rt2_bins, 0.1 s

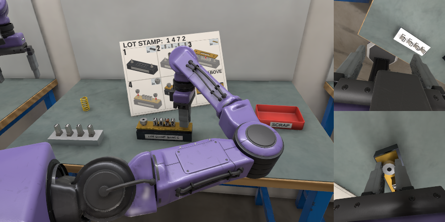R 408 -495 67, 0 0 -100, -84 54 0, 24. L 557 -6 249, 0 0 -100, 0 -100 0, 94. Camera -242 -290 519, 84 -19 -52, -25 -97 -5

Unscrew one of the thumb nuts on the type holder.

0 128 128 128 128 128 130 255 128 128 128 128 128 128 0
